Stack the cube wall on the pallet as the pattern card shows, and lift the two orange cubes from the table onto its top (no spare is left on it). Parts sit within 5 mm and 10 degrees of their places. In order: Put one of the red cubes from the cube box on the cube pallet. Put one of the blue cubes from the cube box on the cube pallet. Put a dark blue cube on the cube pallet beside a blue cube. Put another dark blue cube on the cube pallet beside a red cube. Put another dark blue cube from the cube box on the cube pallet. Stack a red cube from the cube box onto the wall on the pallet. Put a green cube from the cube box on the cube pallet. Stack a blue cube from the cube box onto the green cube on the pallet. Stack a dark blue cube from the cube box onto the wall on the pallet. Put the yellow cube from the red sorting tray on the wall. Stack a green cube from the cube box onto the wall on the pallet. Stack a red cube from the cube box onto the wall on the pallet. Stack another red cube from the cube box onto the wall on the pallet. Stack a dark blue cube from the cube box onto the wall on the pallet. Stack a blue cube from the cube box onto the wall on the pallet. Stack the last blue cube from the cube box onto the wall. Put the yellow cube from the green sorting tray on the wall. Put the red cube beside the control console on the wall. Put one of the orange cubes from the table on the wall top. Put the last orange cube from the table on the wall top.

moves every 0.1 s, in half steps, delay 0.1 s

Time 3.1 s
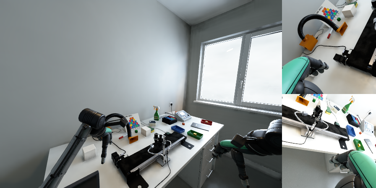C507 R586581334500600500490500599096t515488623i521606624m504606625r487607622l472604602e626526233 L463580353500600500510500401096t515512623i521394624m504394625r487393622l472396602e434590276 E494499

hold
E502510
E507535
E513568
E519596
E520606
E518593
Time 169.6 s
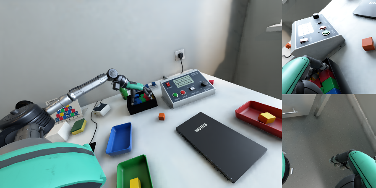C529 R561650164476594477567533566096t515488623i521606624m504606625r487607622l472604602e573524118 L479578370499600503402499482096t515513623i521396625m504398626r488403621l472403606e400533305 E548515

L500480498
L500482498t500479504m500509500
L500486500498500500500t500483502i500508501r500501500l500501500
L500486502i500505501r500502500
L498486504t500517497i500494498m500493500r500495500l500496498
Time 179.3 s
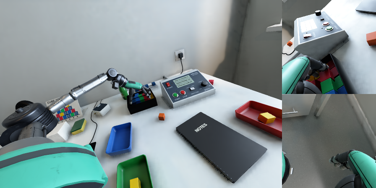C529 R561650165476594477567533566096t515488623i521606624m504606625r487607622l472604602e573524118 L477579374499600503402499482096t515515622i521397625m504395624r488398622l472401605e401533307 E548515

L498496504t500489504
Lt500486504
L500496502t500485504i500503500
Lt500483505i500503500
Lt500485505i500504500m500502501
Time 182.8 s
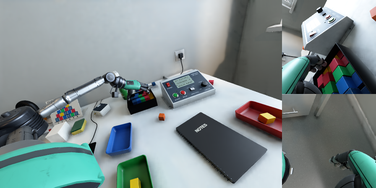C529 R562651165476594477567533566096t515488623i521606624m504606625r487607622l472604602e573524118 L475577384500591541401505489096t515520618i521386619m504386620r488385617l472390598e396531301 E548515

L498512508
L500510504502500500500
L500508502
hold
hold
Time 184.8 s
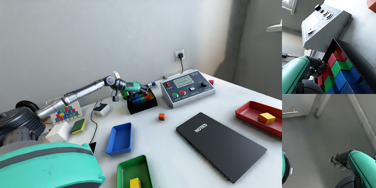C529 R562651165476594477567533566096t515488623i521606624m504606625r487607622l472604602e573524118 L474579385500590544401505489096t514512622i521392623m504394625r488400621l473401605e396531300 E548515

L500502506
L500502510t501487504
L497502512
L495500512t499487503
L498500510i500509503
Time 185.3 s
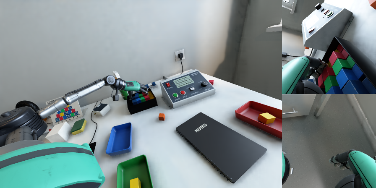C529 R561651165476594477567533566096t515488623i521606624m504606625r487607622l472604602e573524118 L474579387500590544401505489096t516512623i521392623m504394625r488400621l473401605e397532301 E548515

L498500510
L500500508
hold
L500500502
hold
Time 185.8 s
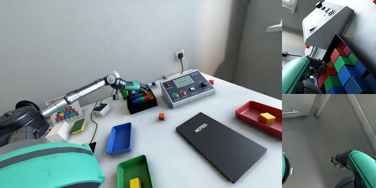C529 R562651165476594477567533566096t515488623i521606624m504606625r487607622l472604602e573524118 L474579389500590544401505489096t515511623i521392623m504394625r488400621l473401605e397532302 E548515

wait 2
Lt500494502i500505502m500503501
Lt501500500i500501500m500500501
Lt500501500i500499500m500499500r500499500l500499500
Lt500501500i500498499m500498499r500498500l500498499
Lt500501500i500497498m500497498r500497500l500498499
Lt500501500i500495497m500496498r500496500l500497499
Lt500508496i500491494m500494496r500489497l500493496
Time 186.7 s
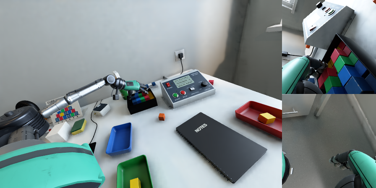C529 R562651165476594477567533566096t515488623i521606624m504606625r487607622l472604602e573524118 L474579388500590544401505489096t515515622i521391623m504392624r488398621l472399604e397532302 E548515

Lt500508495i500490493m500496498r500489497
Lt500504497i501489492r500492497l500494496
L500498500t500499500i500498498l500496497
L500494500i500504502l499496497
L498490498t500498501i500507505l499497498
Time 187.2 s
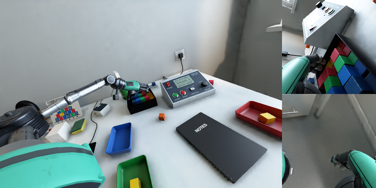C529 R562651165476594477567533566096t515488623i521606624m504606625r487607622l472604602e573524118 L474579389500590544401505489096t515520619i521381617m504387622r488387618l473394601e397532302 E548515

L500482498
L504474496498498500500l499497498
L508472498496488498500i500501500
L510480496492476496500
L512486497490468494500
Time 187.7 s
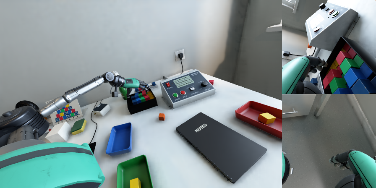C529 R562651165476594477567533566096t515488623i521606624m504606625r487607622l472604602e573524118 L474574388498591542401506484096t515518620i521388621m504387622r488387618l472390599e397532302 E548515

L512488495488464493500
L512488495488464493500
L512488495488464491500
L514490495490464492500
L514490495488462493500
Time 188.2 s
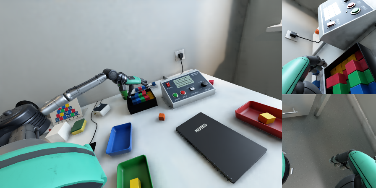C529 R562651165476594477567533566096t515488623i521606624m504606625r487607622l472604602e573524118 L477571386493595531411508455096t515518620i521388621m504387622r488387618l472390598e399531303 E548515

L514490495488464493500
L514490495488464493500
L512492495490464494500
L512496493492462492500
L510498492496462492500
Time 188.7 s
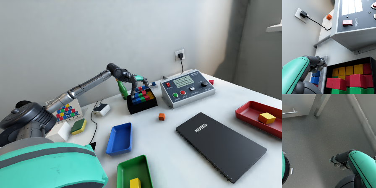C529 R562651165476594477567533566096t515488623i521606624m504606625r487607622l472604602e573524118 L480570384490598519431507428096t515518620i521388621m504387622r488387618l472390598e402533307 E548515

L510500492498462492500
L510502492498464492500
L510504492498464490500
L508504490498462490500
L511502488498462492500
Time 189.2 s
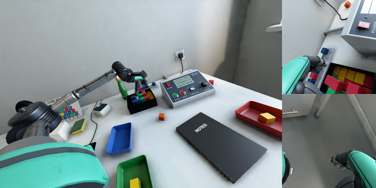C529 R562651165476594477567533566096t515488623i521606624m504606625r487607622l472604602e573524118 L483570382492599514455509411096t515518620i521388621m504387622r488387618l472390598e403534309 E548515

L510500490498462492500
L510500492498462492500
L508502492498462492500
L508502490498464492500
L506500492498466492500
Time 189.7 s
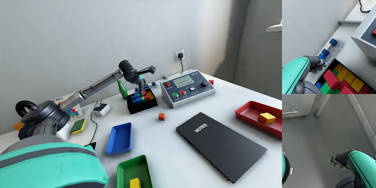C529 R562651165476594477567533566096t515488623i521606624m504606625r487607622l472604602e573524118 L485570379496599510491510401096t515518620i521388621m504387622r488387618l472390598e409537313 E548515

L508500492498468494500
L506500494498474494500
L504500494498480496500
L502500496500488498500
hold
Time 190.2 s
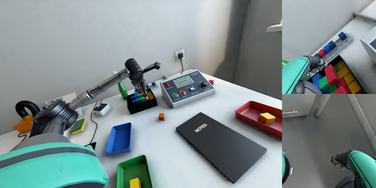C529 R562651165476594477567533566096t515488623i521606624m504606625r487607622l472604602e573524118 L487571378499600508514508401096t515518620i521388621m504387622r488387618l472390598e413540316 E548515

hold
hold
hold
Li499501501m500507501r500502501
Lt500498502i497503502m500532498r499522503l501508505
Lt500495503i495505503m501561476r500554492l503538509
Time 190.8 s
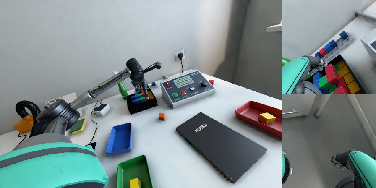C529 R562651165476594477567533566096t515488623i521606624m504606625r487607622l472604602e573524118 L487571377499600509515509402096t515518620i520388621m504397623r488392619l472391599e413540317 E548515

Lt500494503i495506502m502558459r502568462l507566489
Lm504536457r503549450l506560463
Lm503511474r502521458l506533456
Lm500503493l502508472
Lm500501496r500500494l500501491
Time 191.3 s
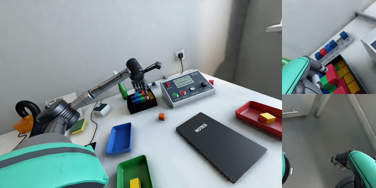C529 R562651165476594477567533566096t515488623i521606624m504606625r487607622l472604602e573524118 L487571377499600509515509402070t515512623i515399625m506456577r490460569l478461565e413540317 E548515

Lt500497501i500502500r500500497l500499494
Lt500492501i500508500l500499496
Lt500489501i500510500
Lt500488500
Lt500488500i500508499
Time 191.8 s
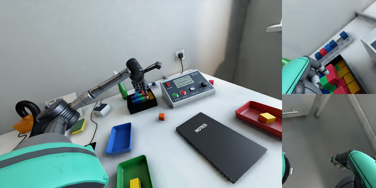C529 R562651165476594477567533566096t515488623i521606624m504606625r487607622l472604602e573524118 L487571377499600509515509402053t516502624i515409626m506457574r490460566l478461560e413540317 E548515

Lt500487500i500511500
Lt500486500i500512500
Lt500488500i500512500
Lt500489500i500510500
Lt500491500i500505500
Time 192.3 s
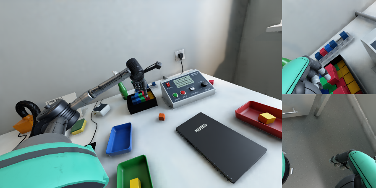C529 R562651165476594477567533566096t515488623i521606624m504606625r487607622l472604602e573524118 L487571377499600509515509402027t515483624i515425625m506457574r490460566l478461560e413540317 E548515

Lt500502500i500501500
Lt500498500i500506499m500500499r500499499l501500499
Lt499500500i500502500m500499500r500499500l501500500
Lt500498500
Lt500493499i500505499m500500499r500500499l500500499
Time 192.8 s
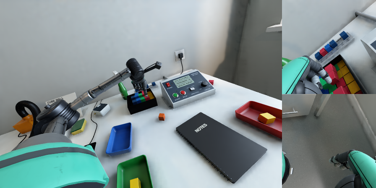C529 R562651165476594477567533566096t515488623i521606624m504606625r487607622l472604602e573524118 L487571377499600509515509402022t515480624i515429625m506456574r490460566l479461560e413540317 E548515

Lt500499500i500501500m500500501r500501500l500501500
Lt500495499i500504499m500501500r500500499l500500499
L500504500498498500500t500501501i500497501m500500501r500500501l500500501
L500508500
L502516500500496500500
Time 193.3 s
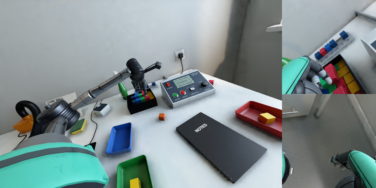C529 R562651165476594477567533566096t515488623i521606624m504606625r487607622l472604602e573524118 L487572377499600508516508402018t515477625i516430625m506457574r490460566l478461560e413540317 E548515

L502520498
L502522498500498500500
L502520498500498500500
L502520500
L502518500
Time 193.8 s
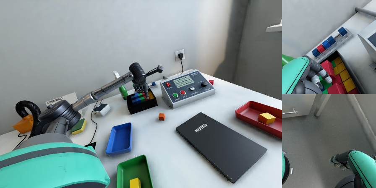C529 R562651165476594477567533566096t515488623i521606624m504606625r487607622l472604602e573524118 L488577377499600508518508402019t515477625i516429626m506457574r490460566l478461560e414541317 E548515

L500514500
L498508500
L498504500
hold
Lt500501499
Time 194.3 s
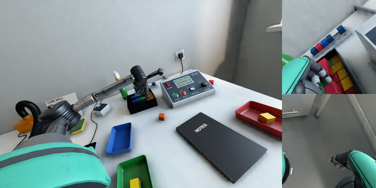C529 R562651165476594477567533566096t515488623i521606624m504606625r487607622l472604602e573524118 L488579377499600508518508402018t515476624i516429626m506457574r490460566l478461560e413541317 E548515

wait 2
Lt500496500i500506499
Lt500497501
hold
Lt500496500i500503500
Lt499495500i499498501
